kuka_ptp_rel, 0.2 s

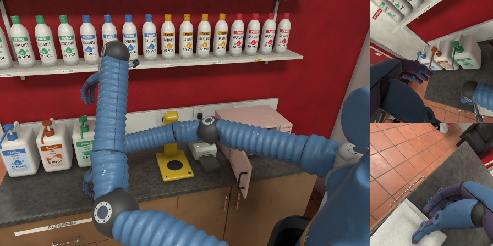R joints 85 11 -107 42 110 -51 -24, 970 -57 893, -15 -17 -98, 63 75 -22, 40, tips 15 14 145, 23 69 142, 6 69 142, -11 70 137. L joints 86 3 -45 71 35 -105 42, 875 -69 1375, 0 0 -100, -100 0 0, 116, tips 15 27 139, 23 -111 142, 6 -111 142, -10 -112 137. Torso joints 474. Camera 176 569 1821, 42 -76 -50, -87 -49 3

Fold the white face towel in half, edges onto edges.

R: PTP_REL {A1 -0.82, A2 -0.53, A3 0.43, A4 -1.17, A5 -0.21, A6 0.11, A7 -0.67}
R: GRIP(40.2)
L: PTP_REL {A1 -0.02, A2 0.06, A3 0.02, A4 0.07, A5 0.00, A6 -0.04, A7 0.02}
